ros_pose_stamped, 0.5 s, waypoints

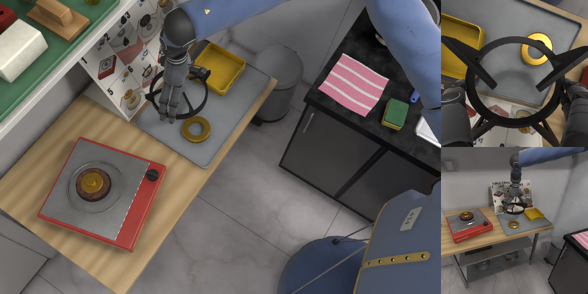R 870 -204 115, 0 0 -100, -11 99 0, 152, tips 0 -100 171, 15 99 172, -15 99 172. Base. Camera 502 388 1262, 14 -38 -91, -90 -43 4
pose: {position: {x: 0.8699, y: -0.2037, z: 0.1153}, orientation: {x: -0.055, y: 0.998, z: 0.001, w: 0.002}}
gripper: {position: 0.1523}
thumb: {thumb_x: 0.0000, thumb_y: -0.1002, thumb_z: 0.1714}
index: {index_x: 0.0152, index_y: 0.0993, index_z: 0.1720}
middle: {middle_x: -0.0152, middle_y: 0.0995, middle_z: 0.1717}
base: {forward: 0.0000, left: 0.0000, turn_left: 0.000}

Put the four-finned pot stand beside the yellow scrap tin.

pose: {position: {x: 0.8410, y: -0.3238, z: 0.0912}, orientation: {x: -0.055, y: 0.998, z: -0.001, w: 0.000}}
thumb: {thumb_x: 0.0000, thumb_y: -0.0816, thumb_z: 0.1792}
index: {index_x: 0.0152, index_y: 0.0844, index_z: 0.1780}
middle: {middle_x: -0.0152, middle_y: 0.0835, middle_z: 0.1787}
base: {forward: -0.0002, left: -0.0001, turn_left: 0.000}
